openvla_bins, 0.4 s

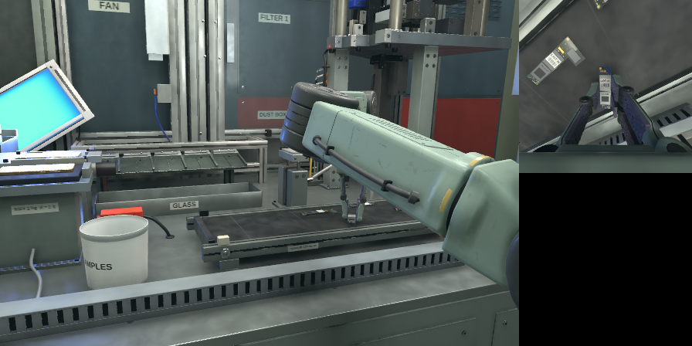R 220 91 951, -1 98 20, 97 6 -22, 18. Camera 1124, 1 -98 -20

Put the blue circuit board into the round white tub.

131 130 121 128 57 113 21
